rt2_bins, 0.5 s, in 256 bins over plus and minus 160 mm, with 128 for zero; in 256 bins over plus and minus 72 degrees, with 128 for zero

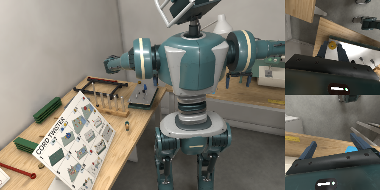R 274 -332 111, 0 0 -100, 0 100 0, 110. L 455 139 65, 1 0 -100, -96 28 -1, 33. Base. Camera -903 210 869, 84 2 -55, -3 -100 -7

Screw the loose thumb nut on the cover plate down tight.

0 128 128 128 128 128 128 0 128 128 128 128 128 128 189 128 128 128
